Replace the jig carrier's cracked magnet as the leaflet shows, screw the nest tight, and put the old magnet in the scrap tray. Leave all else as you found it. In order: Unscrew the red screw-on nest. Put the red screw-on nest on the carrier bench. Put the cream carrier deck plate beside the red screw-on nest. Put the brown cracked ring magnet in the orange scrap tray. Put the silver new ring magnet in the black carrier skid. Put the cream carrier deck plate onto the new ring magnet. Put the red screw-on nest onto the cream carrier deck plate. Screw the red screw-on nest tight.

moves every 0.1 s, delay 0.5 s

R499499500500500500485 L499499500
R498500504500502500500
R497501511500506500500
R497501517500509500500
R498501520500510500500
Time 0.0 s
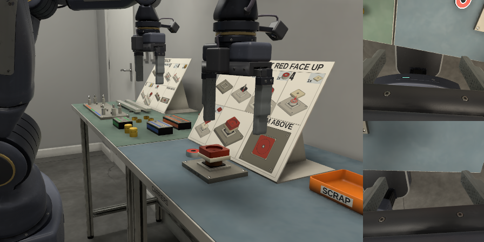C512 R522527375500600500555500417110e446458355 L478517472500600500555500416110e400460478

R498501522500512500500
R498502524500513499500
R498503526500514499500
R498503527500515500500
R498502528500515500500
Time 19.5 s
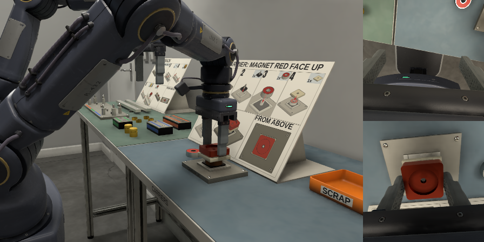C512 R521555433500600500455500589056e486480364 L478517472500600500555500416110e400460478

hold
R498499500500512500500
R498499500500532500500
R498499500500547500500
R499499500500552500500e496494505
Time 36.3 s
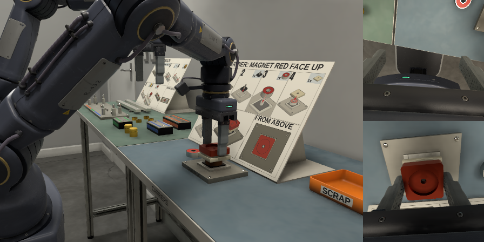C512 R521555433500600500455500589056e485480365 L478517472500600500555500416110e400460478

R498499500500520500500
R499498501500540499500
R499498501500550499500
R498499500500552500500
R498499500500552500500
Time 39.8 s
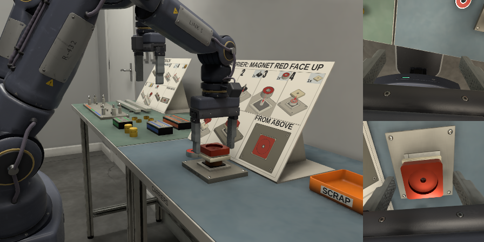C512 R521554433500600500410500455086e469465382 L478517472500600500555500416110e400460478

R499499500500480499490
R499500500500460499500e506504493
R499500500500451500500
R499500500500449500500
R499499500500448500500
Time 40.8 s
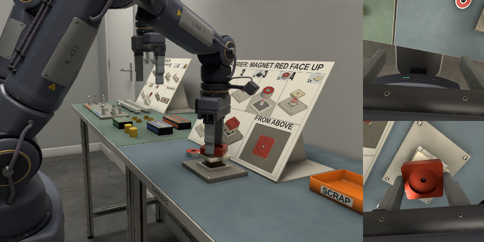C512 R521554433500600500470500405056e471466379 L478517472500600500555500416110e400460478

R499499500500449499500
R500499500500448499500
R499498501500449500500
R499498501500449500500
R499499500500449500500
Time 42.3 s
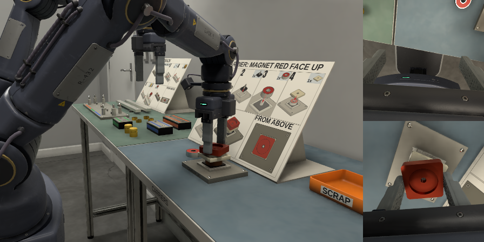C512 R521554433500600500548500588056e481475369 L478517472500600500555500416110e400460478

R499499500500489500500
R499499500500498500500
R499499500
hold
hold
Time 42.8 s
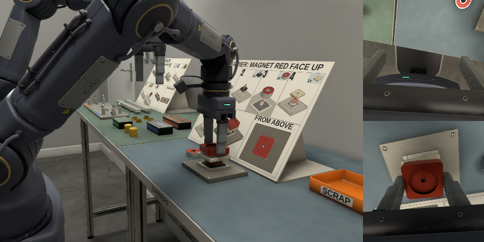C512 R521554433500600500459500591056e485479365 L478517472500600500555500416110e400460478

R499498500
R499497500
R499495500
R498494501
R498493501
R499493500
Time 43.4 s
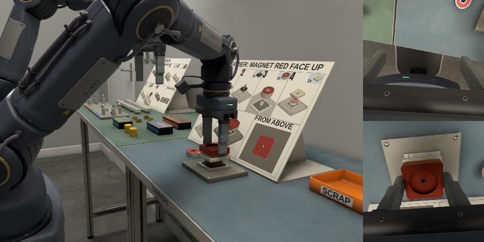C512 R521554433500600500455500589056e485479365 L478517472500600500555500416110e400460478

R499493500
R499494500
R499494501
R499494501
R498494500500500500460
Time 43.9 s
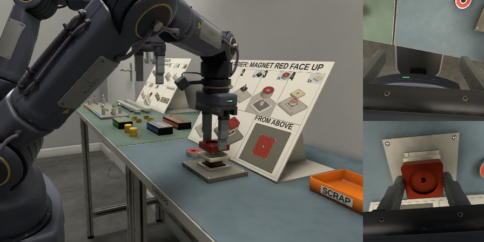C512 R521551433500600500455500589056e484479365 L478517472500600500555500416110e400460478

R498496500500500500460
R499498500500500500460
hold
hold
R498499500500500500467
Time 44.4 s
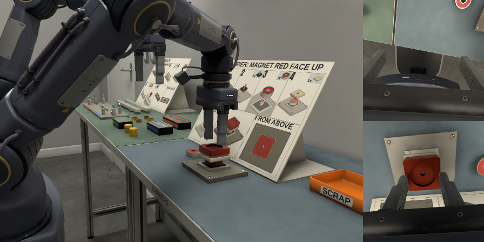C512 R521549433500600500455500589046e484478365 L478517472500600500555500416110e400460478

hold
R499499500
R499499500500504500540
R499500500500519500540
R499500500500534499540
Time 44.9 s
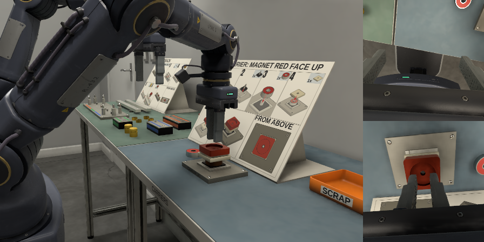C512 R521548433500600500455500589011e484478365 L478517472500600500555500416110e400460478

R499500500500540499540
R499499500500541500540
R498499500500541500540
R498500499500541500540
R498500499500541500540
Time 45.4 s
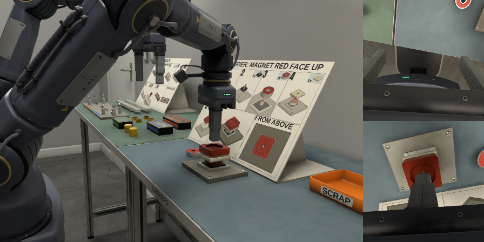C512 R521548433500600500473500596006e483477365 L478517472500600500555500416110e400460478

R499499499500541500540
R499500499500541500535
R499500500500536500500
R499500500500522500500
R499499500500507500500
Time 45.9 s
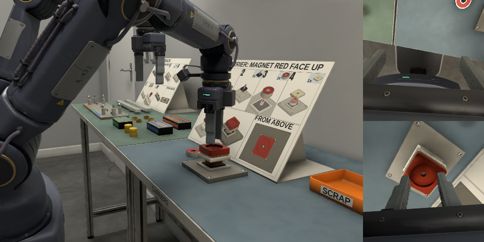C512 R521548433500600500549500587044e479473368 L478517472500600500555500416110e400460478

hold
hold
hold
hold
R499502499500508500500
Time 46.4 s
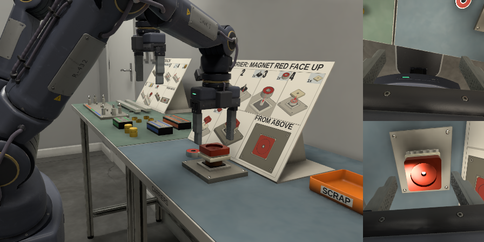C512 R521549432500600500589500545086e477471370 L478517472500600500555500416110e400460478

R499505499500516500500e502502500
R498506500500519500500
R498506500500519500500
R499506500500519500500
R499507500500519500500
R499508500500519500500
R499507500500521500500
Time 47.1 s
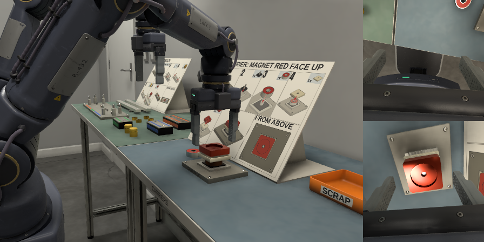C512 R521550432500600500594500534086e477471370 L478517472500600500555500416110e400460478

R499504500500531500500
R499500500500542500500
R499498500500547500500
R500498500500547500500
R500499501500547500500
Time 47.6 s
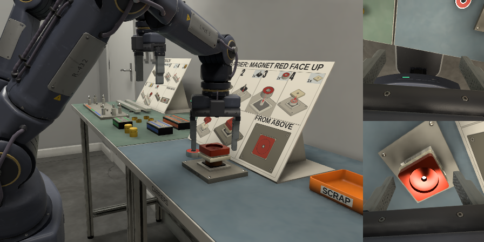C512 R520554432500600500600500499086e477471371 L478517472500600500555500416110e400460478

R499499501500549500500
R498499500500548500500e497497505
R498499500500547500500
R499499500500549500500
R499498500500547500500
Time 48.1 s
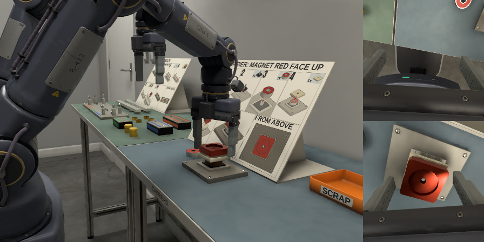C512 R521555432500600500572501430086e475469375 L478517472500600500555500416110e400460478

R499498499500548500500
R499499499500548500500
R498499500500547500500
R498499500500544500500
R499499500500527500500
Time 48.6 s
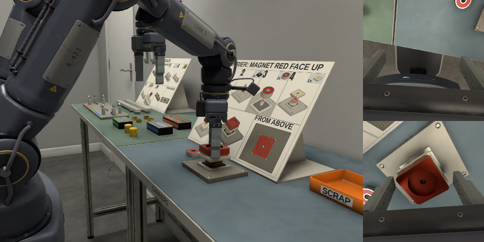C512 R521555433500600501488500401086e472467378 L478517472500600500555500416110e400460478

R499500500500510500500
hold
hold
R499499500500500500495
R500499501
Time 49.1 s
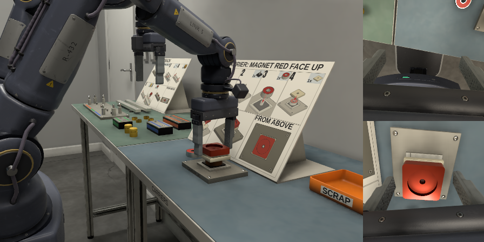C512 R520555432500600500415500447086e469465382 L478517472500600500555500416110e400460478

R500499501500500500495
R499499500500500500495
R499499500500500499495
hold
R499499500500500500495
R499500499500500500495
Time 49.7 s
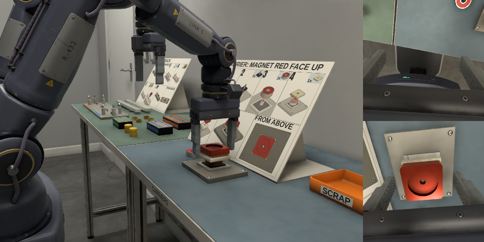C512 R521555433500600500411500455084e469465382 L478517472500600500555500416110e400460478

hold
R499499500500500500495
hold
R498499500500500500495
hold
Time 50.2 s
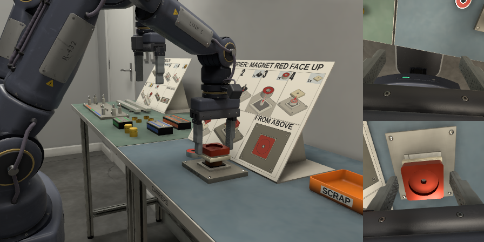C512 R521555433500600500411500455076e469465382 L478517472500600500555500416110e400460478

R499499500500500500495
hold
R499499500500500500495
hold
R499499500500495500495
